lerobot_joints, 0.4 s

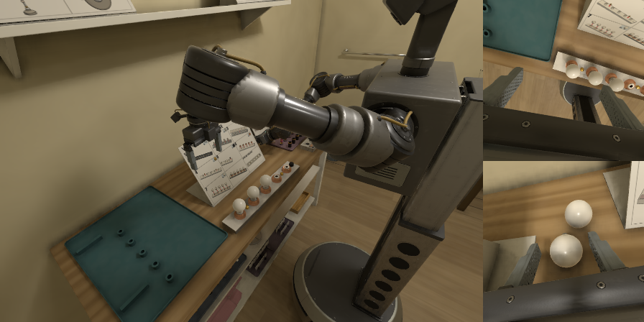R joints 76 27 -120 90 -2 -57 -64, 690 -171 57, 86 5 -51, 5 -100 0, 69. L joints 127 42 -120 99 -82 25 142, 521 360 323, 0 0 -100, 0 -100 0, 110. Torso joints 766. Base. Camera 65 755 722, 50 -63 -59, -81 -58 -7
{"right_j1.pos": 75.9, "right_j2.pos": 26.6, "right_j3.pos": -119.7, "right_j4.pos": 90.0, "right_j5.pos": -1.7, "right_j6.pos": -56.6, "right_j7.pos": -63.7, "right_grip.pos": 62, "left_j1.pos": 126.5, "left_j2.pos": 42.0, "left_j3.pos": -119.9, "left_j4.pos": 99.0, "left_j5.pos": -82.1, "left_j6.pos": 25.4, "left_j7.pos": 141.6, "left_grip.pos": 100, "t1.pos": 766.1, "forward.pos": 0.0, "left.pos": 0.0, "turn_left.pos": 0.0}

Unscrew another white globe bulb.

{"right_j1.pos": 68.1, "right_j2.pos": 29.2, "right_j3.pos": -88.9, "right_j4.pos": 99.4, "right_j5.pos": -49.7, "right_j6.pos": -65.9, "right_j7.pos": -42.2, "right_grip.pos": 60, "left_j1.pos": 126.5, "left_j2.pos": 42.0, "left_j3.pos": -120.0, "left_j4.pos": 98.9, "left_j5.pos": -82.1, "left_j6.pos": 25.4, "left_j7.pos": 141.5, "left_grip.pos": 100, "t1.pos": 766.1, "forward.pos": 0.0, "left.pos": 0.0, "turn_left.pos": 0.0}
